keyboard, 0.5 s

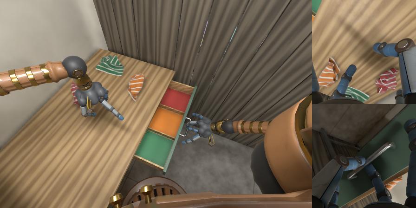R 233 994 442, -65 70 29, -65 -71 28, 5, tips 0 -9 178, 116 0 177, 0 15 178, -116 0 176. L -296 681 416, 0 100 0, -48 0 -88, 63, tips 0 41 179, 146 0 157, 0 -41 179, -146 0 158. Base. Head -15 57. Camera 1729, 0 84 54, 100 0 0

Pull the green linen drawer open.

R> d10 s4 x5
